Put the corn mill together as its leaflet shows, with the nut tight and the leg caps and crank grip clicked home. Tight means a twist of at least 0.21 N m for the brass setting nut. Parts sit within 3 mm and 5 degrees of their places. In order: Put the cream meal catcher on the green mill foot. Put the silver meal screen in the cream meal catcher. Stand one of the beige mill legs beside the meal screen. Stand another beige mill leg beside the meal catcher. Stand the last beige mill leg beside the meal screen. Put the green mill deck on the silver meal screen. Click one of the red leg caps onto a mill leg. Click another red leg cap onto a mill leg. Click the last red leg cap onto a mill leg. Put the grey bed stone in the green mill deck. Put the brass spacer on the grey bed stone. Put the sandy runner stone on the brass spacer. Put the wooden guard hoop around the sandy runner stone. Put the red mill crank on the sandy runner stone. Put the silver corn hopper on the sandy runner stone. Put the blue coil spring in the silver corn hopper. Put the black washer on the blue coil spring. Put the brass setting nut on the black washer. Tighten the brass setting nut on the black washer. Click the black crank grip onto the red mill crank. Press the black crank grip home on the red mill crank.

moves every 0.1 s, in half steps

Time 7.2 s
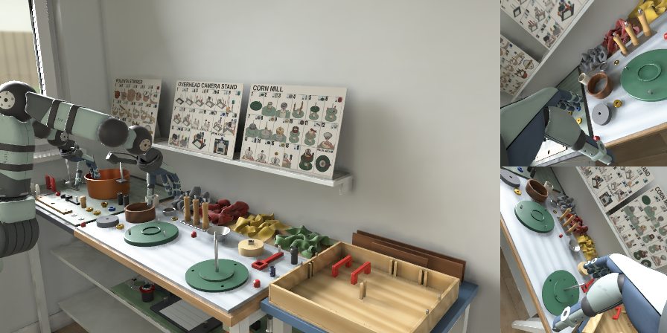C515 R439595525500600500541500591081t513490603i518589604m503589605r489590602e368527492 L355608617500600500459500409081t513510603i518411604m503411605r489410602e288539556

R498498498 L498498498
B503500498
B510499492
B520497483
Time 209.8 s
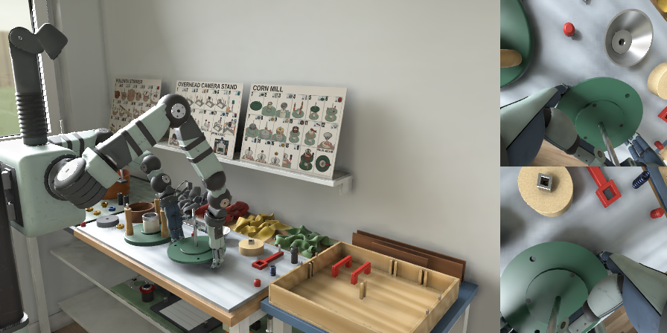C515 R463650566439561551546579461081t513468589i518610590m503611591r489611588e447538536 L448646584565531431521405477081t513523595i518390589m503394594r490390589e365576635

hold
hold
Rt501497497
Rt499497497
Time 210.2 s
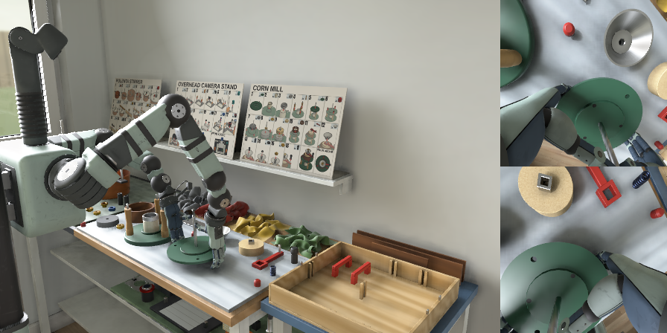C515 R463650566439561551546579461081t511468589i518610590m503611591r489611588e447538536 L448646584565531431521405477081t513523595i518390589m503394594r490390589e365576635

Rt498498497
Rt500497497
Rt502497497
Lr500502501
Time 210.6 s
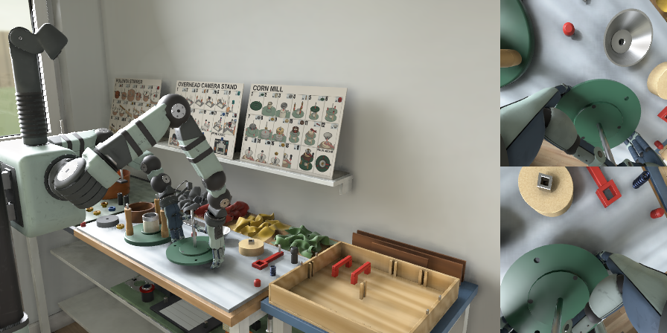C515 R463650566439561551547579461081t507469589i518610590m503611591r489611588e447538536 L448646584565531431521405477081t513523595i518390590m503394594r490390589e365576635

hold
Lr500502501
Lr500501501
Rt503496496
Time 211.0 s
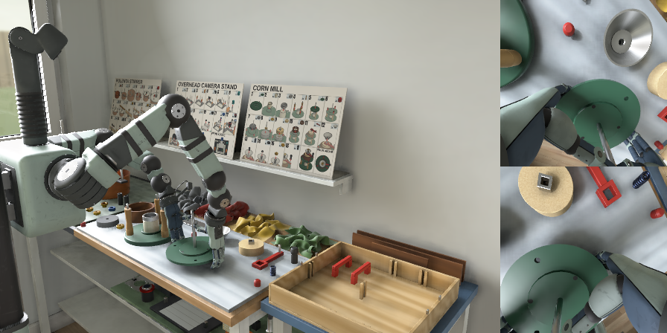C515 R463650566439561551547579461081t507470590i518610590m503611591r489611588e447538536 L448646584565531431521405477081t513523595i518390590m503394594r490390588e365576635

Lr500501501
Lr500501501
hold
hold
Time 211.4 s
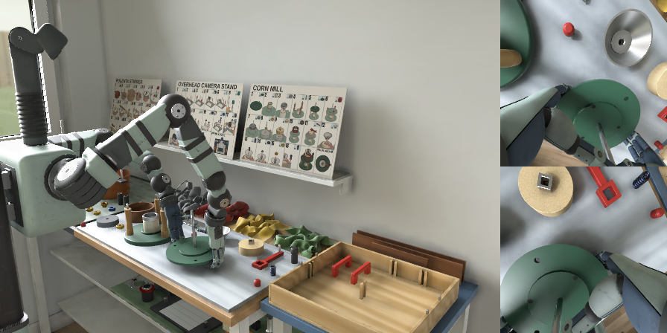C515 R462650566439561551547579461081t507470589i518610590m503611591r489611588e447538536 L448646584565531431521405477081t513523595i518390590m503394594r490389588e365576635

Rt503495495
Rt501498498 Lr500502501
Rt502500500i500497502m500499501r501497502
Rt503500500
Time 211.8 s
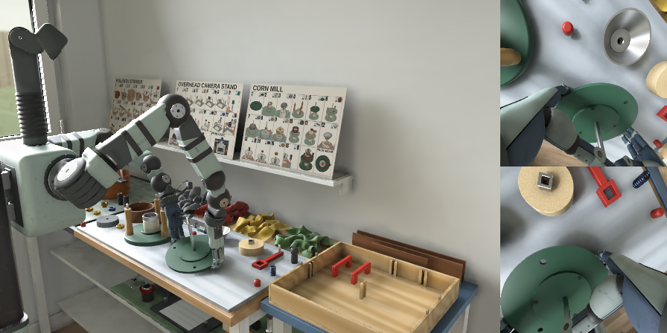C515 R462651566440561551547579460081t510469589i518612588m503612590r489613586e447538537 L448645583565531431521405477081t513523595i518393592m503394594r489388587e365576635

Rm500498501r501496502
Ri500497503m500498501r501496503 Lr500501501
Ri500497503r501496503
Ri500496503r501495503
Rm500498501r501495503
hold
Rr501495503
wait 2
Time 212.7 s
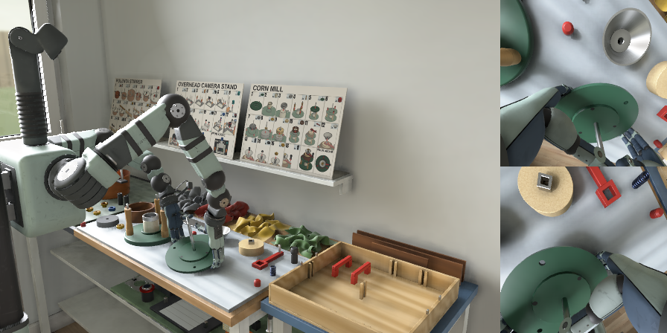C515 R462651566440562551547579460081t513469588i518610590m503610591r489612587e447538537 L448645583565531431521405477081t513523595i518393592m503394594r489388587e365576635

Rr501495504
hold
Rm501500501r502495504
hold
hold
hold
Rm500499500
hold
hold
Rm499500499
Rr501494504
Rm499500500
hold
hold
Ri499497502
hold
hold
Rr500494503
hold
hold
Ri500498502
Rr501494504
hold
Ri500498502
hold
Rr502494504
hold
hold
hold
hold
Ri500497501
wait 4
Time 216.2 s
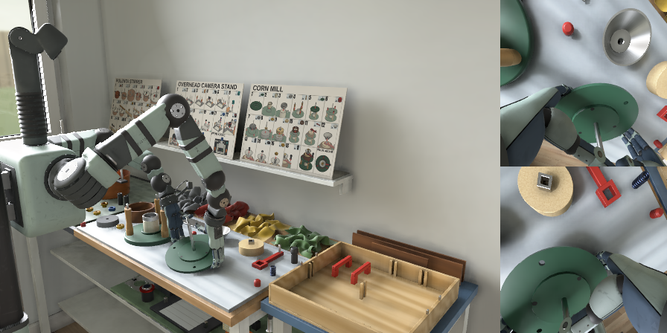C515 R462651566440562551547579460081t513469588i518610589m503611591r490611587e447538537 L448645583565531431521405477081t513523595i518393592m503394594r489388587e365576635

hold
Ri500499501
Rr501494504
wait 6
Ri500499502
hold
hold
hold
Rm501500500
Ri500497501
hold
hold
hold
hold
hold
Rm499500500
hold
hold
Ri499499501
hold
hold
hold
hold
Rr501493505
Ri500498502
hold
hold
Rr501493504
hold
Ri500498501
hold
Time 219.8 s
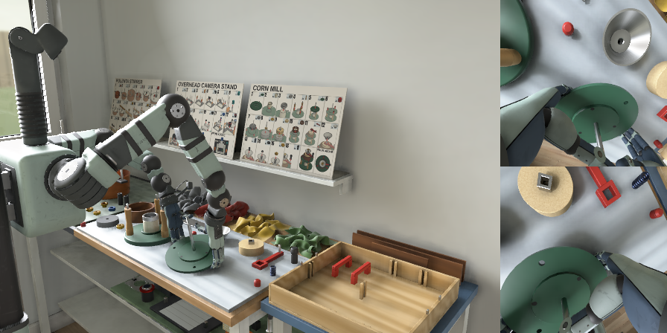C515 R462651566440562551547579460081t513469588i518610590m503611591r489611587e447538537 L448645583565531431521405477081t513523595i518393592m503394594r489388587e365576635

hold
hold
hold
Ri500499501
hold
hold
Rr501494503
hold
hold
hold
hold
Rr501494504
hold
hold
hold
hold
Ri500498501
hold
hold
hold
Rr502494505
Ri500499501
hold
hold
Rr501493504
Rm501500500
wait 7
Rr501493503
hold
Rm499500500
hold
Rr500494504
hold
R496494501 Lt500502499i500502501m500499499
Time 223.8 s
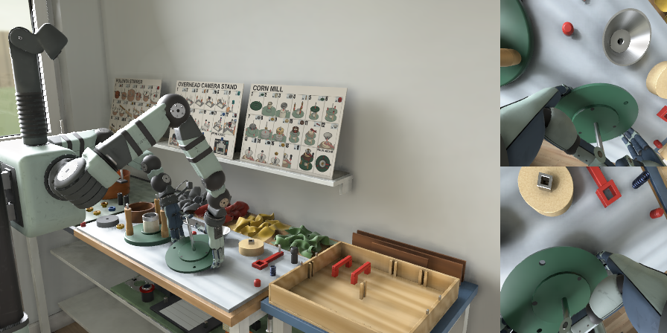C515 R462651566440562551547579460081t513469588i518610590m503611591r489611587e447538537 L448645583565531431521405477081t513523595i518393592m503394594r489388587e365576635

R496494501502498502500 Lt500505496i500499499m500497498
R497494496505498503500r501494505 Lt500508494i500497498m500496497r500501501
R499494494505498505500 Li500497498m500496498
R501492492505500505500 Li500498499r500502502
